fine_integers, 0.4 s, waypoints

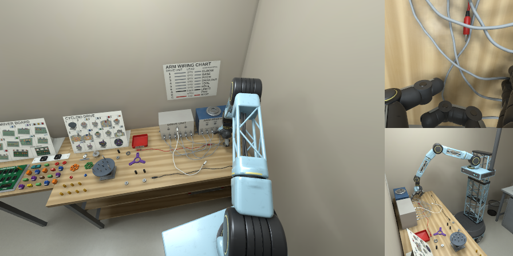R 740 -326 49, 0 0 -100, 99 -15 0, 108, tips 0 -21 158, 30 113 166, 0 110 168, -30 -25 119. Base. Camera 17 178 1074, 67 -22 -71, -31 -95 0
74018,-32579,4940,-23843,-20424,-13,10763,0,-2086,15762,3034,11271,16596,0,11007,16826,-3034,-2519,11913,0,0,0

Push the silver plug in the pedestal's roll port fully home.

74991,-32807,5080,-23832,-20439,-10,10786,0,-2094,15754,3034,11053,16775,0,11023,16821,-3034,-2518,11898,10,0,-2
